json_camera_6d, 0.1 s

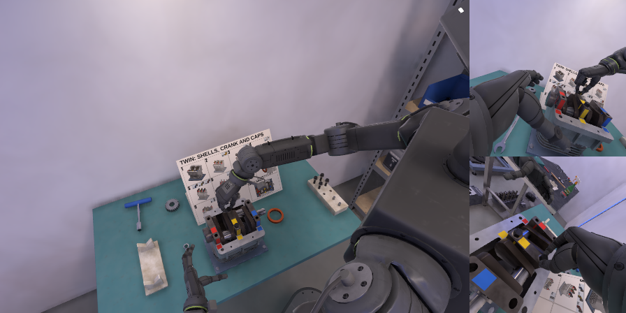R -21 178 876, 4 69 72, -85 41 -34, 2, tips 12 30 105, 14 51 105, 6 38 58, -8 34 52, -18 33 48. L -75 307 751, 52 -33 79, 79 54 -30, 81, tips 12 25 95, 18 -104 95, 3 -104 96, -10 -104 93, -24 -101 75. Base. Camera 976, -4 -70 -72
{"right": {"position": [-0.021, 0.178, 0.876], "rotation": [0.527, 0.596, -0.606, -0.849, 0.405, -0.340], "gripper": 0.002, "thumb": [0.012, 0.030, 0.105], "index": [0.014, 0.051, 0.105], "middle": [0.006, 0.038, 0.058], "ring": [-0.008, 0.034, 0.052], "little": [-0.018, 0.033, 0.048]}, "left": {"position": [-0.075, 0.307, 0.751], "rotation": [0.325, -0.775, -0.542, 0.788, 0.539, -0.297], "gripper": 0.081, "thumb": [0.012, 0.025, 0.095], "index": [0.018, -0.104, 0.095], "middle": [0.003, -0.104, 0.096], "ring": [-0.010, -0.104, 0.093], "little": [-0.024, -0.101, 0.075]}, "base": [0.000, 0.000, 0.000]}

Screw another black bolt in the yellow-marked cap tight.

{"right": {"position": [-0.021, 0.178, 0.876], "rotation": [0.527, 0.596, -0.606, -0.849, 0.405, -0.339], "gripper": 0.000, "thumb": [0.014, 0.028, 0.104], "index": [0.014, 0.053, 0.104], "middle": [0.006, 0.038, 0.058], "ring": [-0.008, 0.034, 0.051], "little": [-0.018, 0.033, 0.048]}, "left": {"position": [-0.075, 0.308, 0.751], "rotation": [0.326, -0.775, -0.542, 0.788, 0.539, -0.297], "gripper": 0.081, "thumb": [0.013, 0.026, 0.094], "index": [0.018, -0.104, 0.095], "middle": [0.004, -0.105, 0.096], "ring": [-0.010, -0.105, 0.093], "little": [-0.024, -0.100, 0.076]}, "base": [0.000, 0.000, 0.000]}
